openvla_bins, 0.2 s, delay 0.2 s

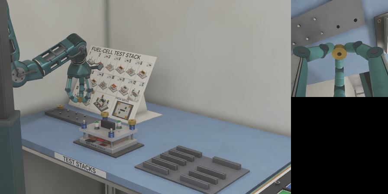R -261 5 1896, -1 96 28, -2 28 -96, 23, tips 0 -20 151, 17 10 152, -17 10 152. Base. Camera 641, 0 -96 -27

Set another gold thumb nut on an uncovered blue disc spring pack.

145 137 97 128 128 128 14 128 128 128 128 128 128 128 128 128 128 128 128
